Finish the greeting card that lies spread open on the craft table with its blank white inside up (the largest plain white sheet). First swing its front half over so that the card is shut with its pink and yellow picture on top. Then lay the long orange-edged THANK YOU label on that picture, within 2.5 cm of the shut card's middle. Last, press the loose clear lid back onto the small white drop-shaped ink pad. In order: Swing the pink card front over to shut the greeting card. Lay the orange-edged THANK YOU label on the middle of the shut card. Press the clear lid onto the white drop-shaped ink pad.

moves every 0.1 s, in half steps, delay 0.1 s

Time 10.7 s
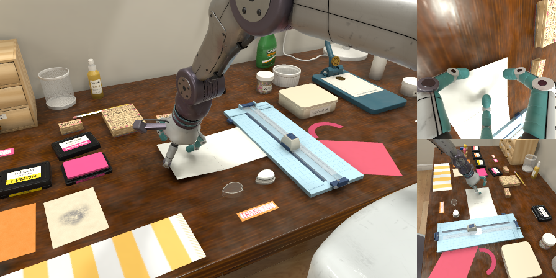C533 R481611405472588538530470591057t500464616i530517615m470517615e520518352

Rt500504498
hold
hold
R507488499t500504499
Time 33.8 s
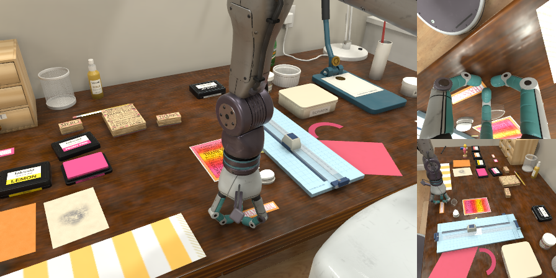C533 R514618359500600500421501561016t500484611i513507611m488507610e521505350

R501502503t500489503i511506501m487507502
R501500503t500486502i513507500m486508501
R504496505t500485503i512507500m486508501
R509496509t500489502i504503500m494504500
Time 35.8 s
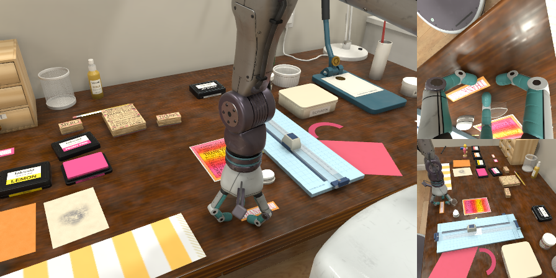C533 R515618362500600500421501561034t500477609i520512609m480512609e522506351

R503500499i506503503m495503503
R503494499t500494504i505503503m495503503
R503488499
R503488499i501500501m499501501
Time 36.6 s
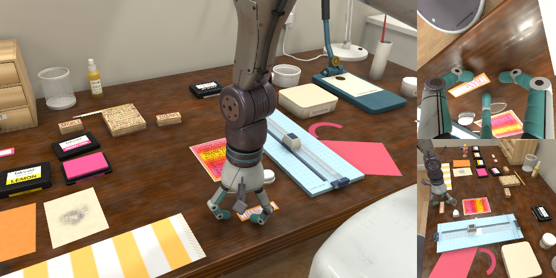C533 R515616362500600500421501561041t500472613i524514612m477514612e523503350

hold
R501504498502500501500
R501510498
R501512498
R501512498
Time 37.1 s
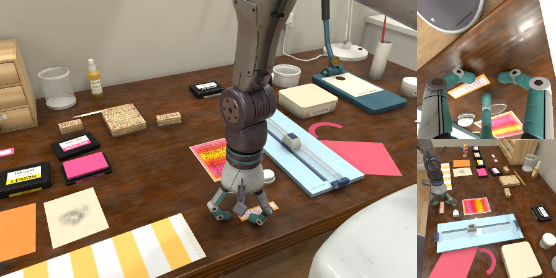C533 R515617361500600500421500561039t500474611i523513612m477513612e522504350

R501510498
hold
R503506499500500500500t500506500i494497500m506497500
Rt500501499i497499499m503498499
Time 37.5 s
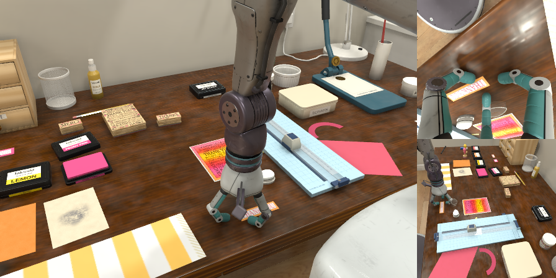C533 R515618362500600501421499561039t500474611i523513611m477513611e522505350

Rt500504498i492496497m508496497
Rt500507497i489494494m511494494
Rt500508497i490494494m510494494
Rt500509498i492495496m508495496
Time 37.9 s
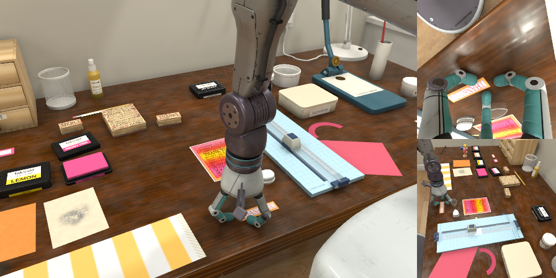C533 R515619361500600500421500561024t500478609i515509608m485509608e522506351

Rt500509498i495497499m505497499
Rt500509497i496498500m504498500
Rt500510497i496498500m504498500
Rt500510497i497498500
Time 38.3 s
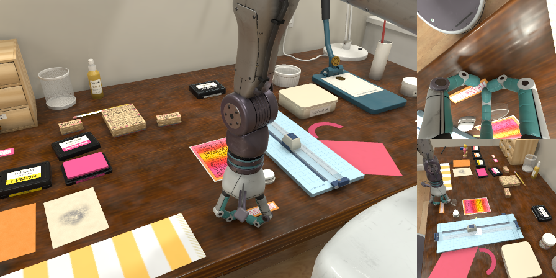C533 R515619361500600500421500561009t500482609i507504604m493504605e522506351

Rt500502502i507504506m492504506
Rt500501502
R501502503500500500500t500501502
Rt500502502
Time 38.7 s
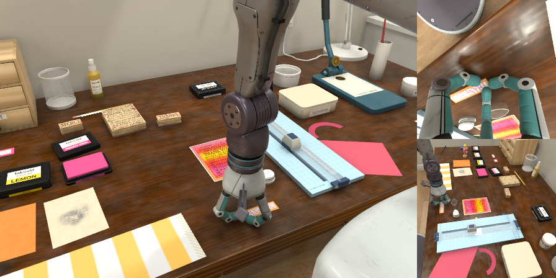C533 R515618361500600500421500561015t500482610i511506609m489506609e522505351

R502504501
Rt500502502m498501502
hold
Rt500503499i497498498m502499499
Rt500507495i491495494m508495494
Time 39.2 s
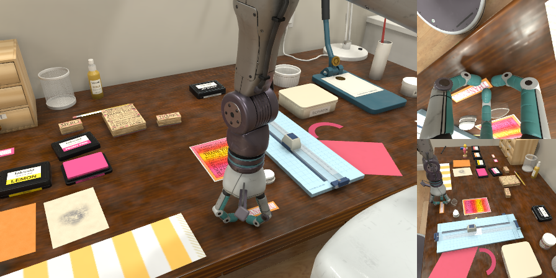C533 R516618360500600500421500561018t500484612i513508611m487508611e522505351

R499508502t500511492i486492489m514492489
R498506504t500512492i487493490m513493490
Rt500512494i492495495m509495495
Ri493496496m507496496
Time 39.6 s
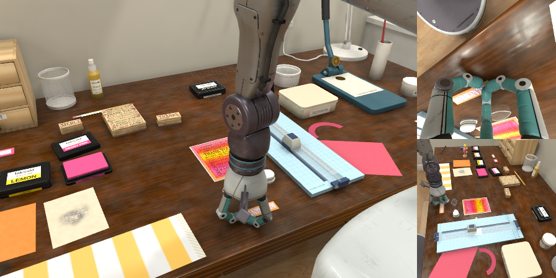C533 R516619360501600499421501561004t500487608i505503605m494503605e522505351

Rt500509496i494496496m507496496
Rt500499503i506503505m495503505
Rm495503504
hold
Rt500501502m497502502
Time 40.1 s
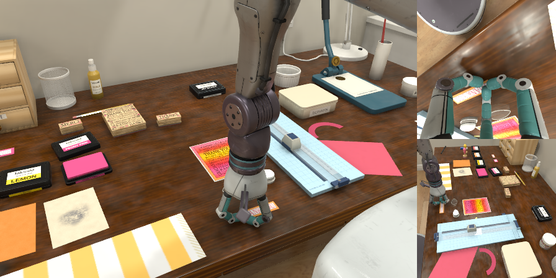C533 R516618360500600500421501561008t500486610i508505610m492504609e522505351

R501500503500500500500t500502502m497502502
hold
Rt500503501
Rm500500501
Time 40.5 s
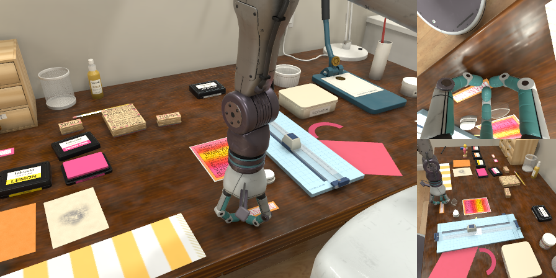C533 R516618360501600499421501562012t500486612i510506611m489506611e522505350

Rt500503500m501500500
hold
R499500502t500503499
R499494502502500501500t500498499i504502500m496502500
R497494505
R494496506502498501500t500498498
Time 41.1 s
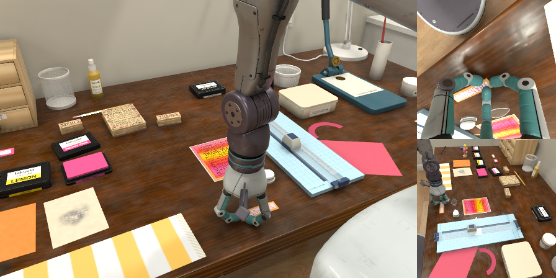C533 R516617360500600500421500562013t500486613i511507611m489506611e522504350

Rt500491500i508504500m492504500
hold
hold
hold
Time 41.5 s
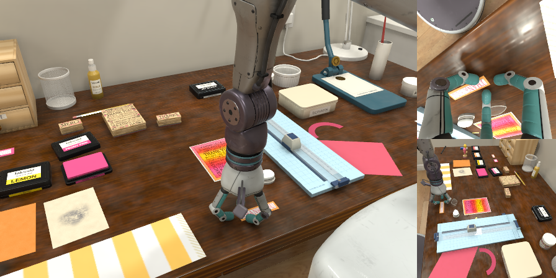C533 R515617361500600500421500561029t500479612i518511611m482511611e522504350

hold
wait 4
R503502499498500499500
R505506498496502498500
R505510498
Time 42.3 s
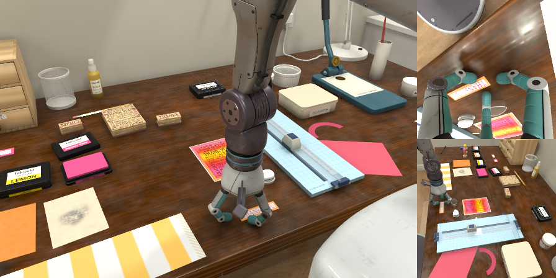C533 R515617361501600500421501561034t500476612i521512611m479512611e522504350

R503510499
R503508499
Rt500506500i495497501m505497501
Ri491495501m509495501
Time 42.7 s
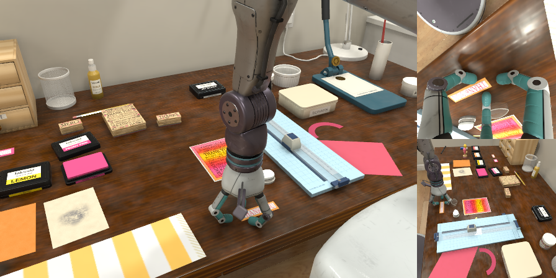C533 R515618361501600499421501562033t500477611i520512610m480512610e522505351

hold
Rt500503500i496498500m500500501
Rt500500498i498499498m503498498
Rt500506495i493496494m511494493
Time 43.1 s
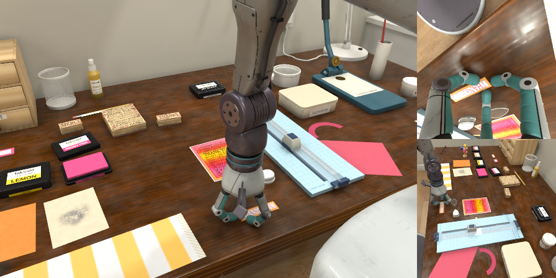C533 R515618361501600499421501562022t500481611i513507611m483510611e522505351

Rt500510493i487492489m516490489
Rt500512493i487492489m518490488
Rt500514493i491495494m519489488
Ri497498500
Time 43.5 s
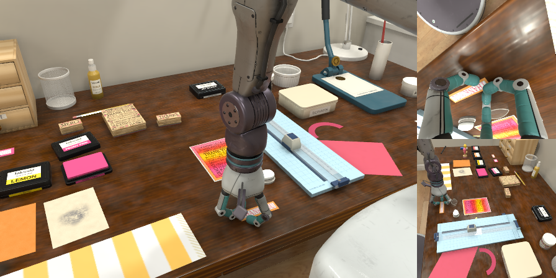C533 R515618361501600499421501562012t500481610i500500600m484510610e522505351

Rm519489487
hold
Rt500512492i501501501m518489487
Rt500512493i502501502m517490489
Rt500511494i503501502m516491490
R501502498t500510494
R501498498i502501501
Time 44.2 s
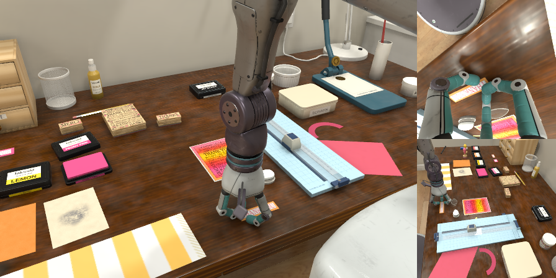C533 R515618361501600499421501562012t500481611i500500603m484509611e522505351

R503496499m515491491
R503492499
R504490497
R504490497t500509494i501500501m514492490
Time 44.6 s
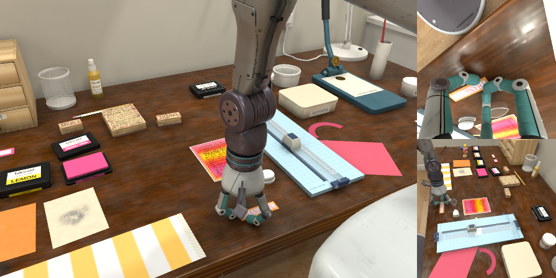C533 R515618361501600499421501562013t500481611i502501604m484509611e522505350

R504490497t500509496i499500501m514492491
R502492501t500498505i509505507m496502505
R504492502
R506492501
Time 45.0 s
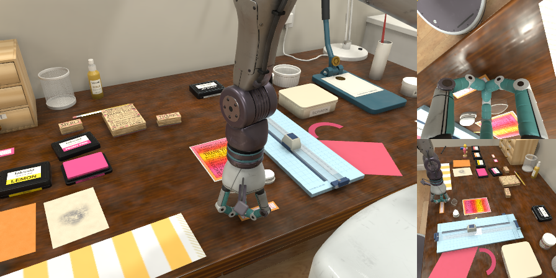C533 R515616361501600499421501562002t500490608i505503607m493504607e523503350

hold
R503496499
hold
Rt500499500
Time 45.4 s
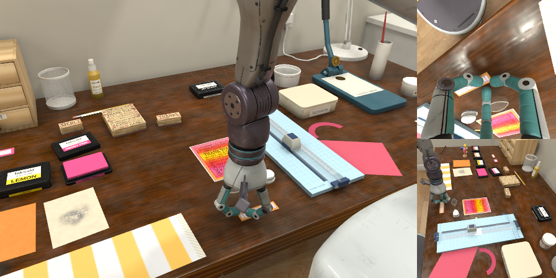C533 R516615361501600499421501562013t500487611i511507611m489507611e523502350

R503498499502508501500t500496500i503502500m497502500
R504496502506522506500t500499500i501501500m499501500
R504496502508534507500t500494500i505503500m495503500
R504496502510538507500t500498500i502501500m498501500
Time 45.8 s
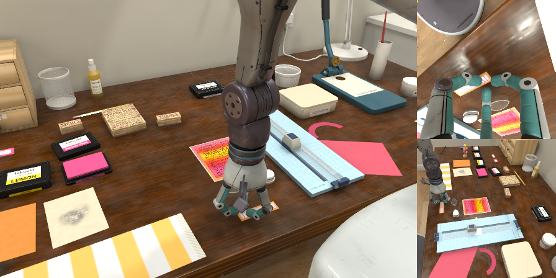C533 R516614361500600500425500566017t500485611i513508611m487507611e524501350

R504498502507536508500t500493500i507504500m493504500
R504500502507536508500t500497500i503502500m497502500
R503502504507536508500t500492500i507504500m493504500
R504504502508536511500
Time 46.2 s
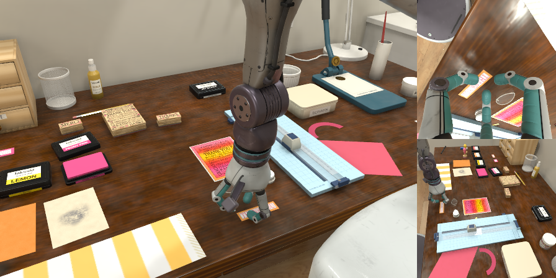C533 R516614362496600507445492583028t500479611i518510611m482510611e524501350

R502504501507528508500
R503506499
hold
R502502501500500500500
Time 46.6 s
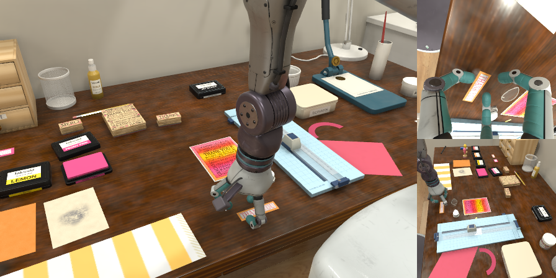C533 R516615362492599512462486591040t500473611i523513611m477513611e524501350

hold
hold
R503500499
R503504499
R503510499
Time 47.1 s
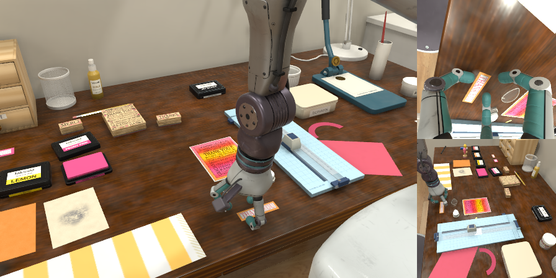C533 R516616362492599512462486591040t500473611i523513611m477513611e524502351

R503510499
R502506501
R499502506
R498500512
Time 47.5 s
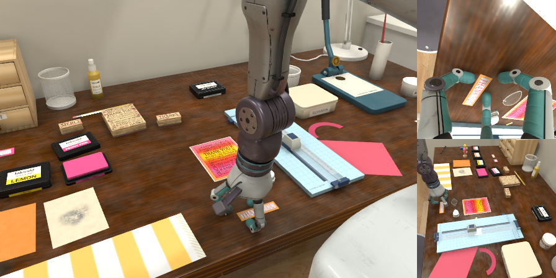C533 R516617362492599511462487591040t500473611i523513611m477513611e524503351

R496500516
R496500516
R496500512
R498500508
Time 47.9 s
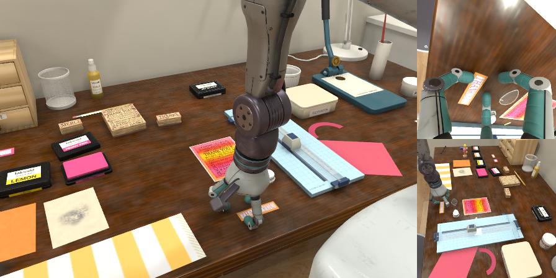C533 R515617365493599511462487591041t500471611i523513611m477513611e524504351

R499500506t500504500
R500498504t500505500
R500496504
R500496504t500506499
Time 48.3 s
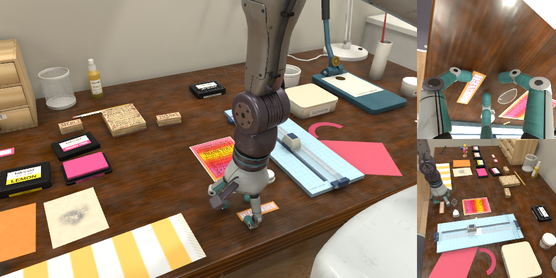C533 R515617365493599511462487591042t500470612i523513611m477513611e524503351

R500494504t500507498
R500494504
R502492505t500508497
R504494502t500502499
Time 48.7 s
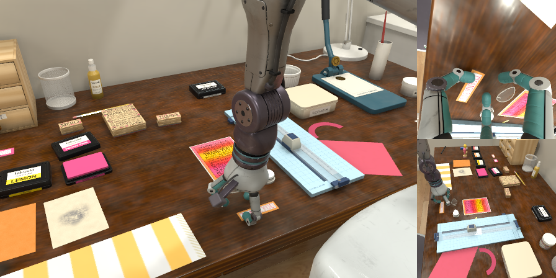C533 R515616365492599512462486591039t500475611i523513611m477513611e524503351

Rt500498500
R503496499t500497501
R503496499
hold
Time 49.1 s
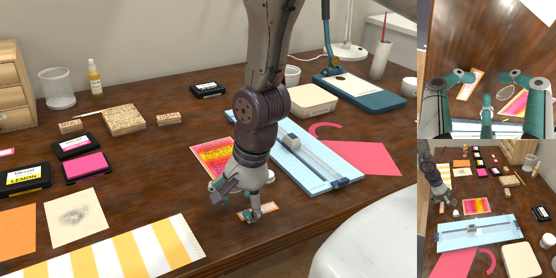C533 R515615366492599512462486591039t500474611i523513611m477513611e525502351

Rt500499500
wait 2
R505502487495500497500
R509506475491500495500
R509510480493500496500
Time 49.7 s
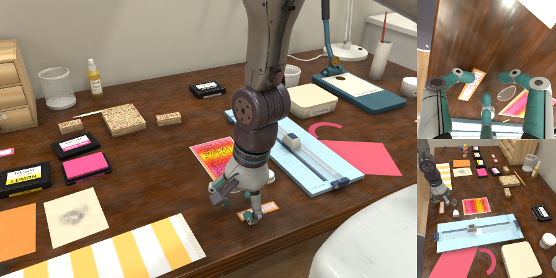C533 R515615364494599510462489592040t500473611i523513611m477513611e524502351

R505512491496500498500
R503510499
R501506503
R499502506
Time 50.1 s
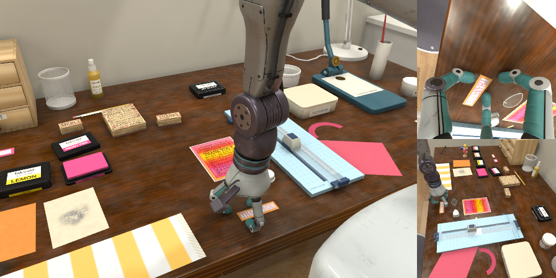C533 R516617362495600507462492592040t500473611i523513611m477513611e524504351

R497502510
R496502512
R497500514
R499500511
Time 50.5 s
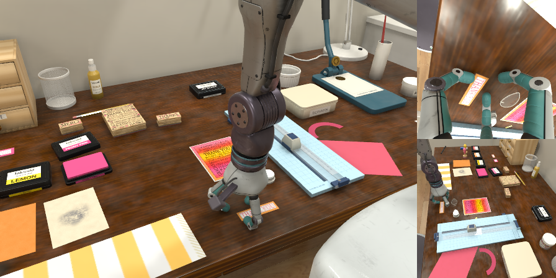C533 R515617364495600507461492592040t500473611i523513611m477513611e524504351

R500502509
R499502506t500503500
R499502506
Rt500504500
Rt500505500
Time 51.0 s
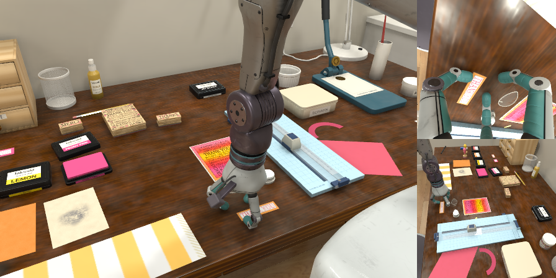C533 R515617365496600507461492592042t500470612i523513611m477513611e524504351

Rt500506499
R500502504
R500500504t500507499
R499498506
R501496507t500508498
R501494507
hold
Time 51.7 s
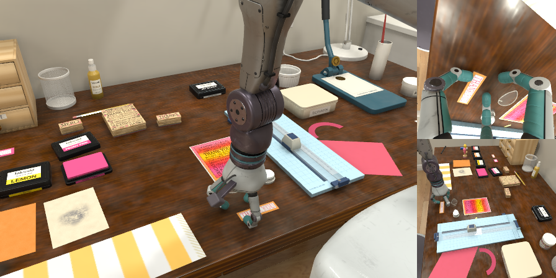C533 R515617365496600507461492592042t500471613i523513611m477513611e524504351

R499494506t500509496
hold
Rt500510495
hold
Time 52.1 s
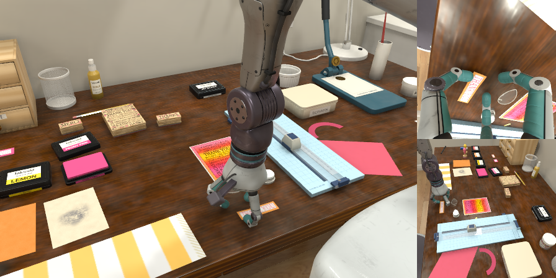C533 R515616365496600507461492592042t500471613i523513611m477513611e524503351

Rt500510494
Rt500511494
R501496507t500511494
R500494509t500511494
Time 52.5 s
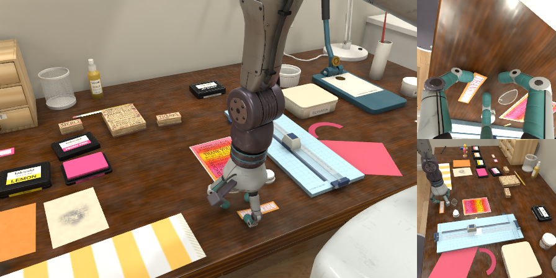C533 R515616364496600507461492592041t500472612i523513611m477513611e524503351

R500494509t500511494
R500494509t500511494
R500494509
R502496505t500502499
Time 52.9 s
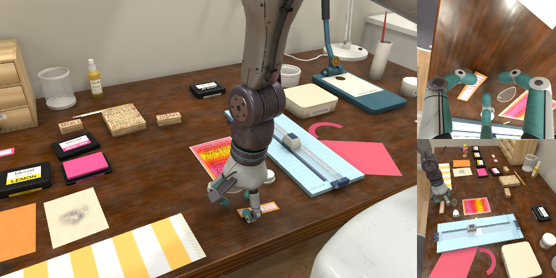C533 R515615365495600507462491592035t500480608i523513611m477513611e524502351

Rt500494504
Rt500492504
hold
Rt500497501
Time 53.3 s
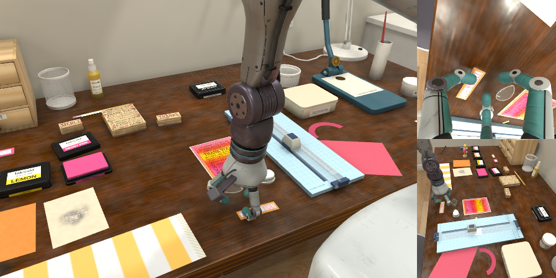C533 R515615366495600507462491592039t500475610i523513611m477513611e525502351

hold
R510500499498502499500
R526502498493504496500
R538504500489506494500
R543504500488506493500
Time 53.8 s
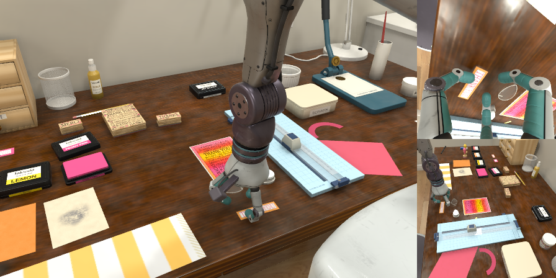C533 R517615366497600506463494593040t500473611i523513611m477513611e526502352

R534506500489504494500
R519512499
R507514499
R503514499
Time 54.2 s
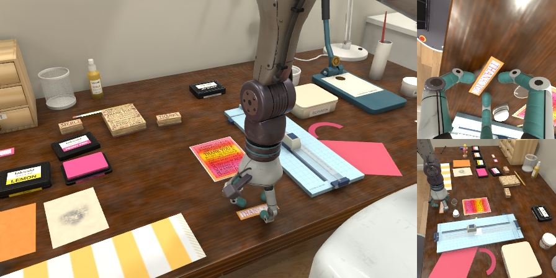C533 R523617365501600499465501594040t500473611i523513611m477513611e529504354

R502510501
R501506498
Rt500507500i495497501m505497501
Rt500502500i498499500m502499500
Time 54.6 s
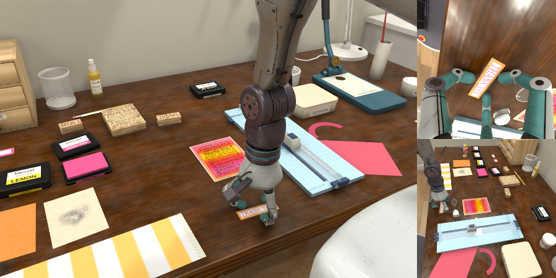C533 R523618365501600499465501594040t500473611i523513610m477513610e529505355

Rt500503499i497498499m504498499
Rt500503498i494497497m506497497
R503504499t500504498i494496497m507496497
Rt500504499
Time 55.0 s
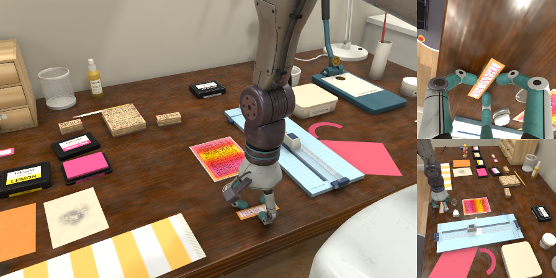C533 R523618366501600499465501594032t500478610i520511609m480511609e529505355

Rt500504499i495497498
hold
Rt500505499i495497499m505497498
hold
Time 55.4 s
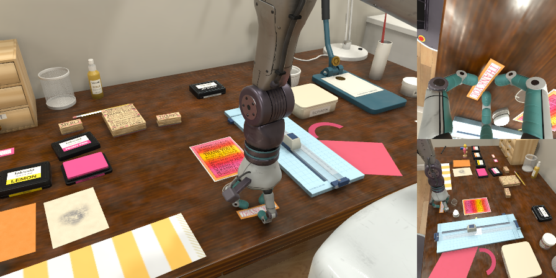C533 R523618366501600499465501594029t500479610i518510609m482510609e529505355

hold
R505500496
hold
R505498496
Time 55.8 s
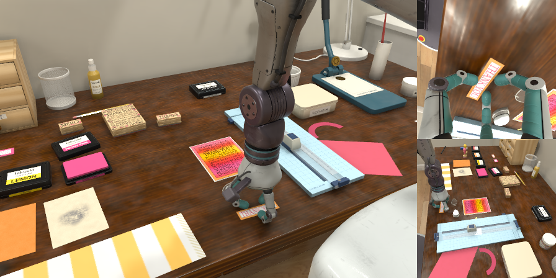C533 R523618366501600499465501594028t500479610i518510610m482510610e529505355

R505496496t500506497i494496497m506496497
R505494496
R505492496
R503490495
